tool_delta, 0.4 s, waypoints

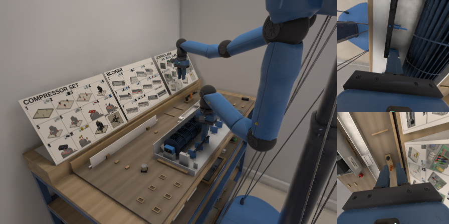R 84 460 1408, 1 100 0, -77 1 63, 22. L 175 592 893, 0 100 0, -83 0 56, 0. Base. Camera 666, -1 46 89, 100 2 0

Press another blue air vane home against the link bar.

R500500500 L500501504 B500500500
